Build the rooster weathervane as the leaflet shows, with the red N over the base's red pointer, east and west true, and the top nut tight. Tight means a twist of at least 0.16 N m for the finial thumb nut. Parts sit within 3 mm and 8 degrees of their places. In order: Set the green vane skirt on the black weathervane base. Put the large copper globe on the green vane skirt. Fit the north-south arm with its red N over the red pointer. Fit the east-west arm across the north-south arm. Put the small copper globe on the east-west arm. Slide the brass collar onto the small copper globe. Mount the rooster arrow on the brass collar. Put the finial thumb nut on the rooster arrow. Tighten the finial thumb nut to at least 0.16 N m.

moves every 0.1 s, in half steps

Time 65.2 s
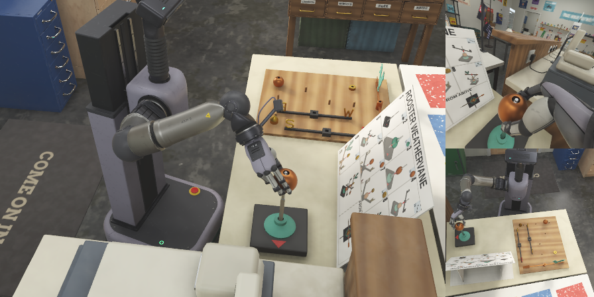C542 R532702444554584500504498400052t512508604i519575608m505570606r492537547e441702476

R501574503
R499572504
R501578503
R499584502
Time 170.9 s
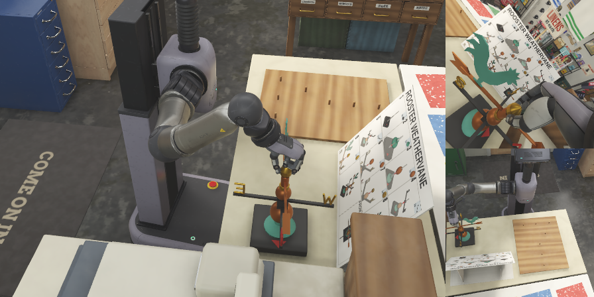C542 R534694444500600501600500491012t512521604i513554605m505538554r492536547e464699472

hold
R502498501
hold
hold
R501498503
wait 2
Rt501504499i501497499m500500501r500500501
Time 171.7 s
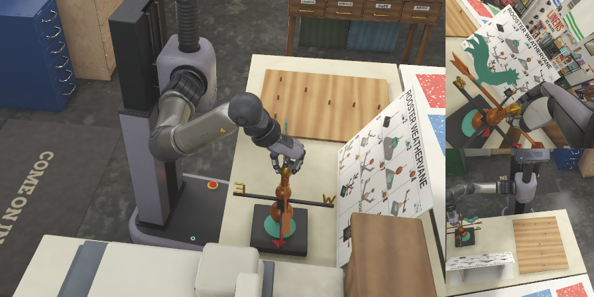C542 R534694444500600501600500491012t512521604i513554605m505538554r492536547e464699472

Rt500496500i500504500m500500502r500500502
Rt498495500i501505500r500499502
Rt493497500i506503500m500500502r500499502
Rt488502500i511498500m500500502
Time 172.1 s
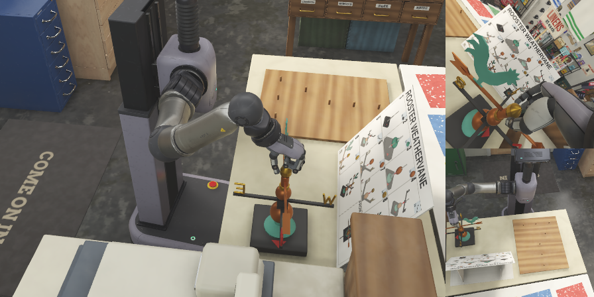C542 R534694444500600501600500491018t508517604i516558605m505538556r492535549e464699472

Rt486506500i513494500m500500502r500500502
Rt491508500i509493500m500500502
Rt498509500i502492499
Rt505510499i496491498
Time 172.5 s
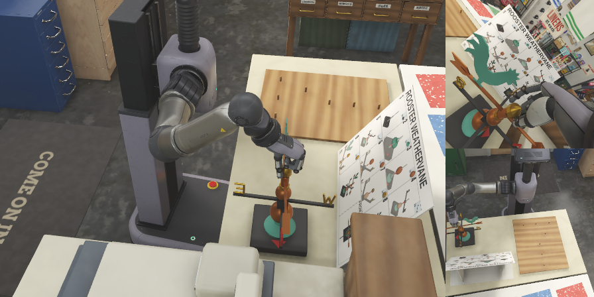C542 R534694444500600501600500491005t498526605i526549605m505538558r492535551e464699472

Rt508510499i494490497m500500501r500500501
Rt509506500i495493498
Ri496494498
Rt509504500i495494498
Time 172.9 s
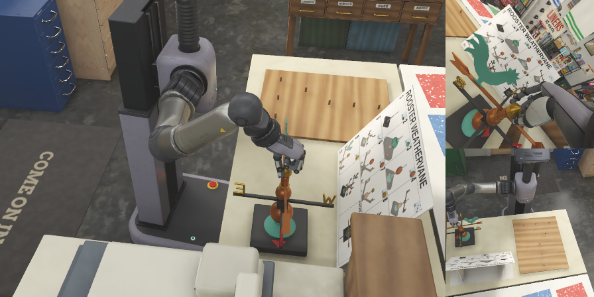C542 R534694444500600501600500491004t500526605i524549605m505538559r492535552e464699472

Rt510505499i495495498
Rt511505498i494495497
Rt511506498i493494497
Rt511507498
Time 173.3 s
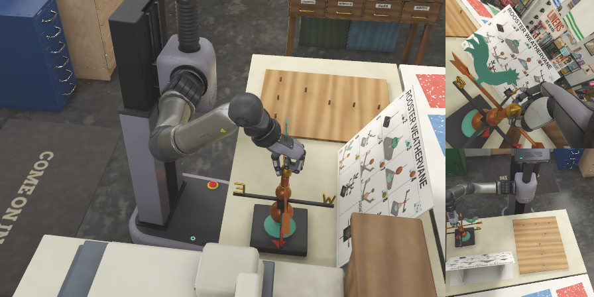C542 R534694444500600501600500491010t506522605i517552605m505538559r492535552e464699472

Rt510509498i496493498
Ri498492498
Rt505500500i498502500m500500501
Rt503496500i498504500
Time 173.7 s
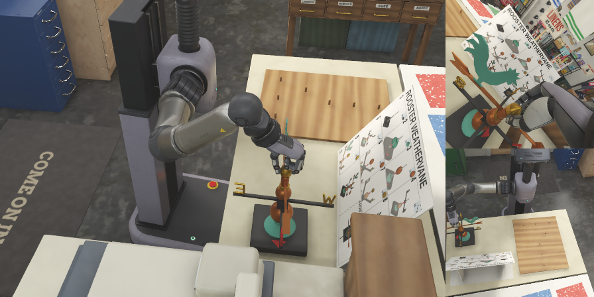C542 R534694444500600501600500491013t512520605i513554606m505538559r492535552e464699472

Ri499505500
Rt497497500i503503500
Rt490500500i509500500
Rt485505500i513495500
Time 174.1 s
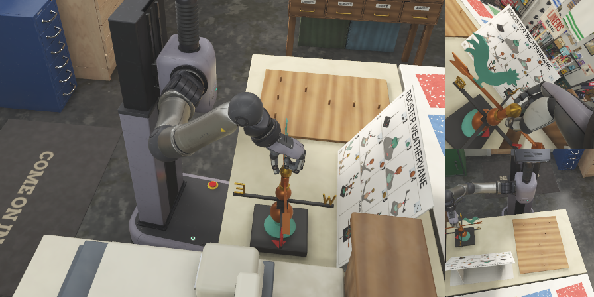C542 R534694444500600501600500491018t507517605i518557606m505538560r492535552e464699472

Rt486507500i512493500
Rt494509499i506492499
Rt502510499i498491498
Rt508511499i494490498
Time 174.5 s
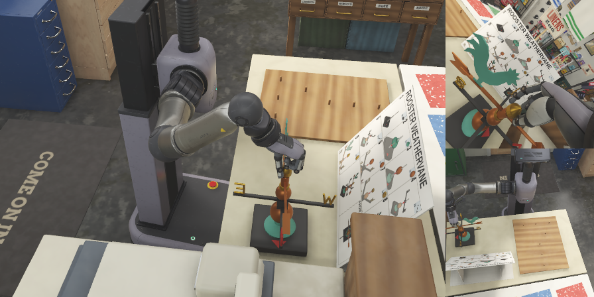C542 R534694444500600501600500491005t498526605i526549605m505538560r492535552e464699472

Rt509506500
hold
Rt508505499i495494497
Rt509505499i494494497
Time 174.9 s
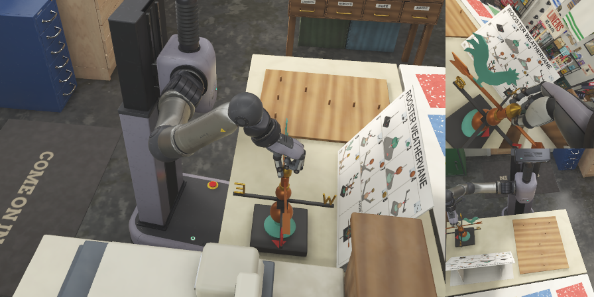C542 R534694444500600501600500491005t501525605i523549605m505538560r492535552e464699472

Rt510505499i494495497
Rt511506498i494494497
Rt511507498i494494497
Rt511508498i495493498
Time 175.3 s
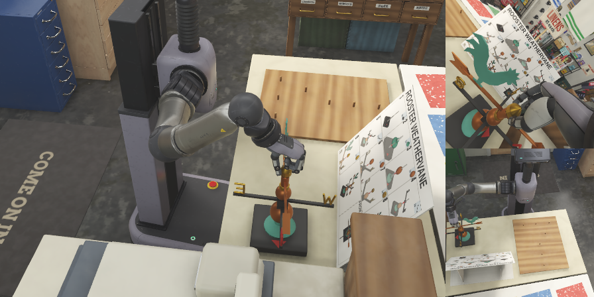C542 R534694444500600501600500491011t506522605i517552605m505538560r492535552e464699472

hold
Rt505501500i498501500
Rt503498500i498503500
Rt502496500i498505500
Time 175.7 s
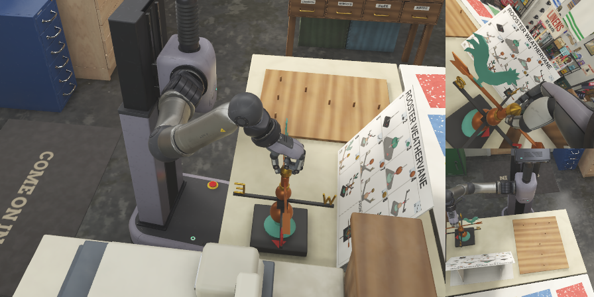C542 R534694444500600501600500491015t513519605i513555606m505538560r492535552e464699472

Rt499497500i501503500
Rt493499500i507501500
Rt486503500i512497500
Rt485507499i513494499
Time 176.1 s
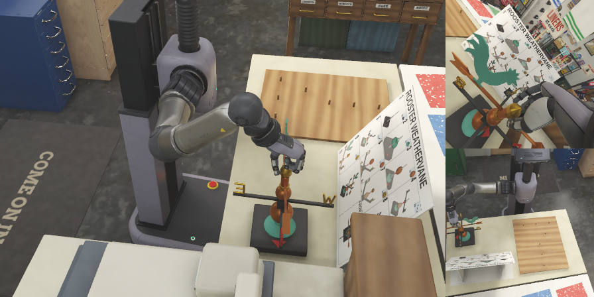C542 R534694444500600501600500491017t507518605i519557606m505538560r492535552e464699472

Rt490508499i508493499
Rt499509500i501492499
Rt506510500i496490498
Rt508510500i494490498
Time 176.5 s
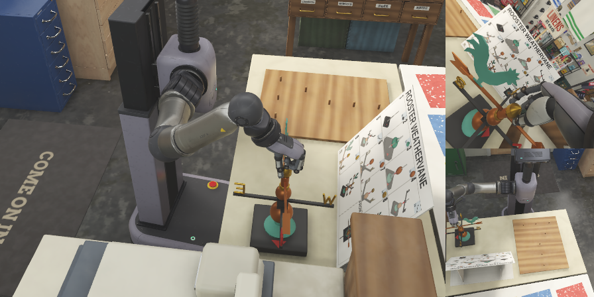C542 R534694444500600501600500491004t499527605i525548605m505538560r492535552e464699472

Rt509506500i496493498
R501500503i495494498
Rt509505499i495494497
Rt510505498i494495497
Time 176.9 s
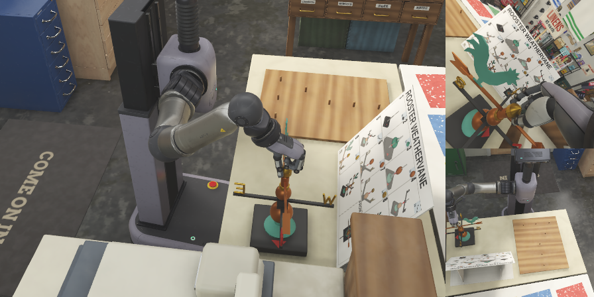C542 R534694444500600501600500491006t501525605i522549605m505538560r492535552e464699472

Rt511505498i494494497
Rt512506498i494494497
Rt511508498i494493497
Rt510509498i496493498
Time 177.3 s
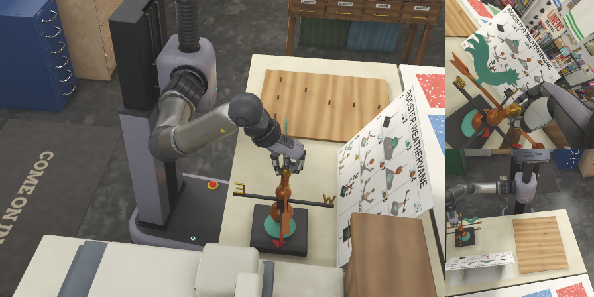C542 R534694444500600501600500491012t508521605i515553605m505538560r492535552e464699472

Rt508510498
Rt505499500i499502500
Rt503496500i499505500
Rt501496500
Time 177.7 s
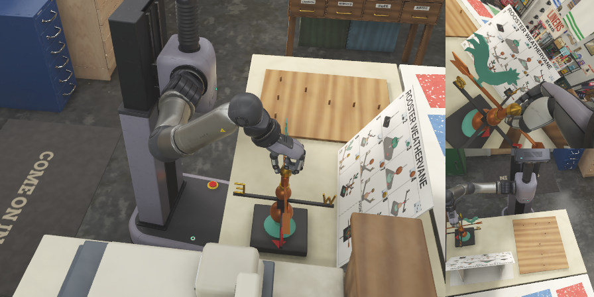C542 R534694444500600501600500491014t513519605i513555605m505538560r492535552e464699472

Rt495498500i504503500
Rt488501500i510498500
Rt485506500i514494500
Rt488508500i510492500
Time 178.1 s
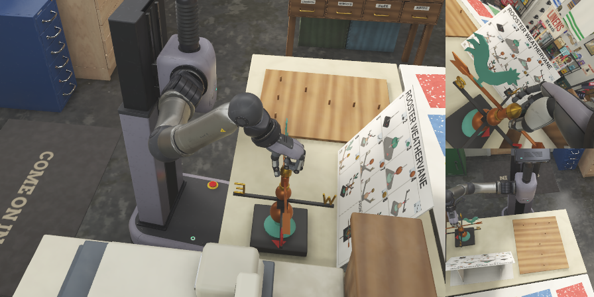C542 R534694444500600501600500491016t503519605i522556606m505538560r492535552e464699472

Rt496509499i504492499
Rt503510499i497491498
Rt508510499i494490497
Rt509506500i495493498
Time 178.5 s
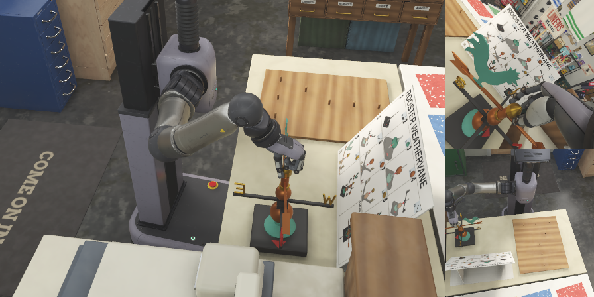C542 R534695444500600501600500491003t499527604i525548605m505538560r492535552e464699472

hold
Rt509505500i495494498
Rt509505499i494494497
Rt511505498i494494497
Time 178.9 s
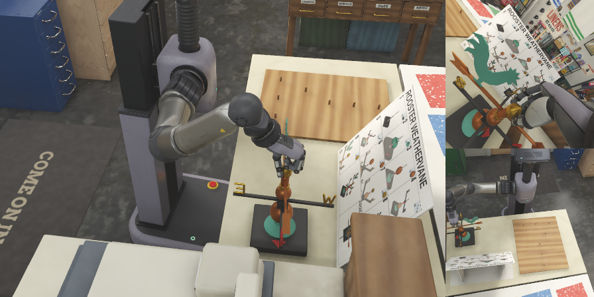C542 R534694444500600501600500491006t501525605i522550606m505538560r492535552e464699472

Rt511506498i494494497
Rt511507498i494493497
Rt511509498
Ri497492498
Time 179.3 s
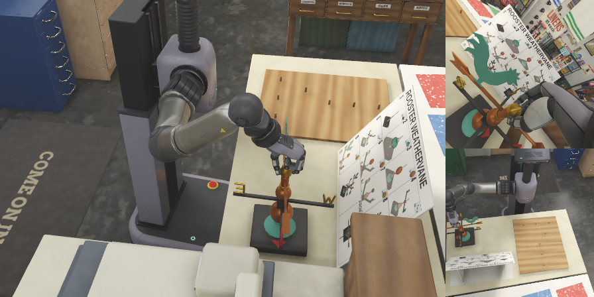C542 R534695444500600501600500491012t509521605i515553605m505538560r492535552e464699472

Rt505500500i498501500
Rt503497500i498504500
Rt502496500i499505500
Rt498497500i502503500
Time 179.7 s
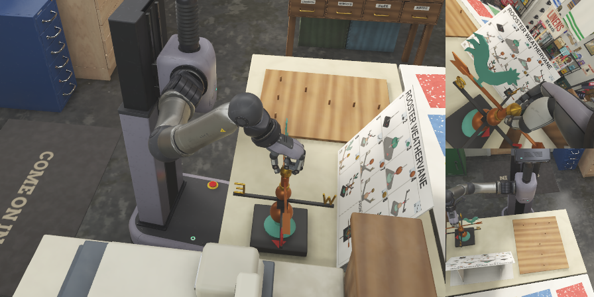C542 R534694444500600501600500491016t513518605i512556605m505538560r492535552e464699472

Rt491500500i508500500
Rt486504500i513496500
Rt486507500i513493500
Rt492508499i507493499
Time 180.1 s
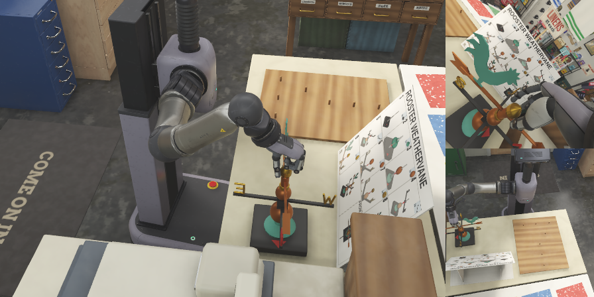C542 R534694444500600501600500491014t500520605i525554606m505538560r492535552e464699472

Rt501509499i500491498
Rt507510499i495490498
Rt508509499i494491498
Rt508506500i495494498
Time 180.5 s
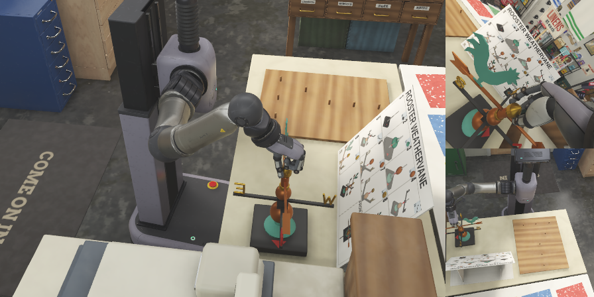C542 R534694444500600501600500491004t500527604i525548605m505538560r492535552e464699472

Rt508505500i495494498
Rt509505499i495494497
Rt510505499i494495497
Rt511506498i494494497
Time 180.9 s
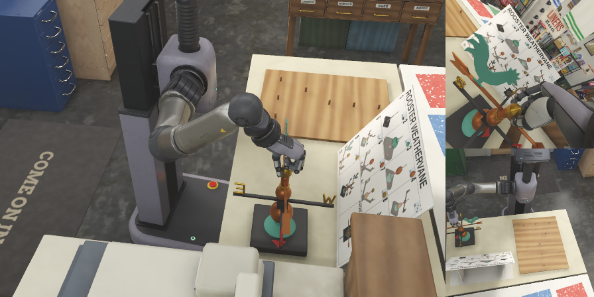C542 R534694444500600501600500491007t502524604i522550605m505538560r492535552e464699472

Rt511507498i493494497
Rt511508498
hold
Rt508510498i499492498
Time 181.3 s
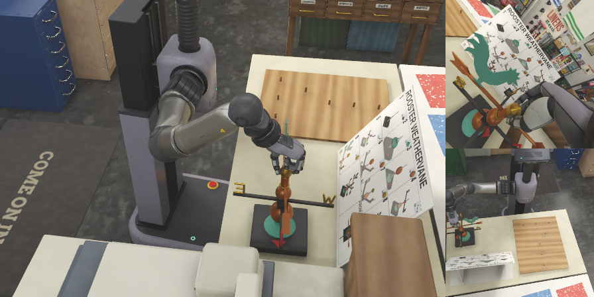C542 R534695444500600501600500491012t510521605i514553605m505538560r492535552e464699472

Rt504499499i498502500
Rt503496499i498505500
Rt500496500i500504500
Rt493498500i505502500
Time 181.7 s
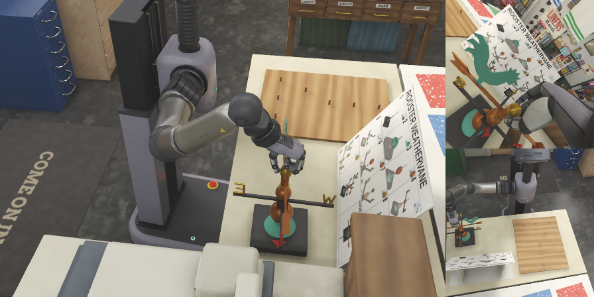C542 R534694444500600501600500491018t513517604i513557605m505538560r492535552e464699472

Rt487502500i511498500
Rt485506500i514494500
Rt490508500i510493500
Rt498509500i503492499
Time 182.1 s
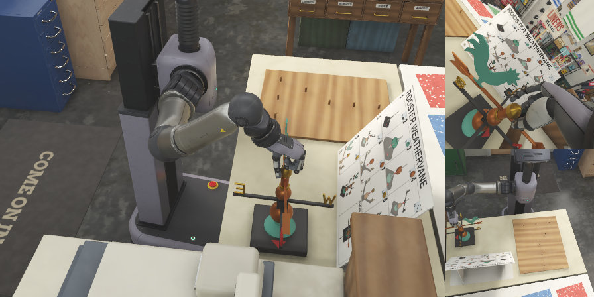C542 R534694444500600501600500491011t498521605i527553606m505538560r492535552e464699472

Rt505510500i496491498
Rt508510499i494490497
Rt508506500i495493498
Rt508505500i495494498
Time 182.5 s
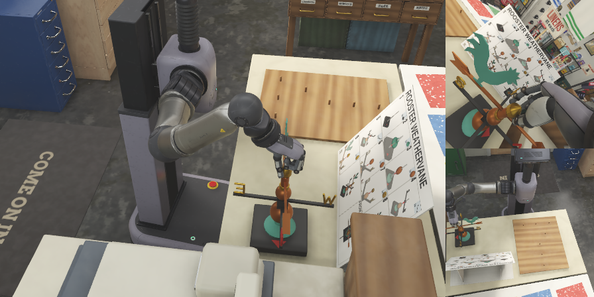C542 R534694444500600501600500491004t500526605i525548605m505538560r492535552e464699472

Rt509505500i495494498
Rt509505499i494494498
Rt510506498i494494497
Rt511507498i494494497
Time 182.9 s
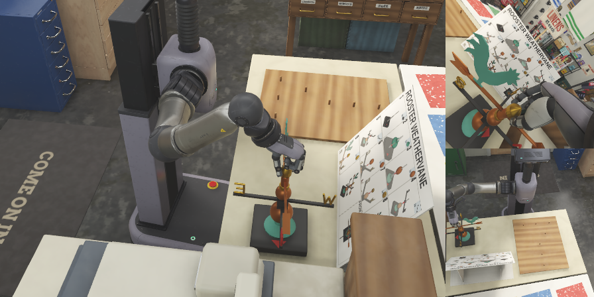C542 R534694444500600501600500491008t503523605i520551606m505538560r492535552e464699472

Rt511508498i494493497
Rt510509498
Rt509510498
Rt504500500i498501500
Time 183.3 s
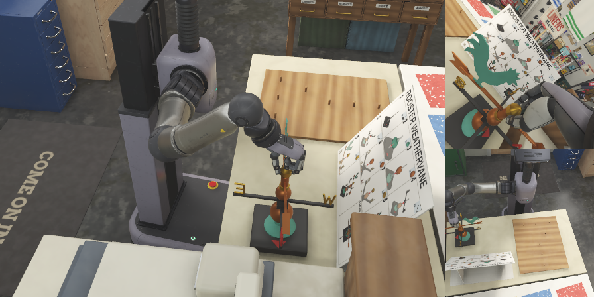C542 R534695444500600501600500491012t511521605i513553605m505538560r492535552e464699472

Rt503497499i499504500
Rt501496499i499505500
Rt497497500i503503500
Rt490500500i509500500
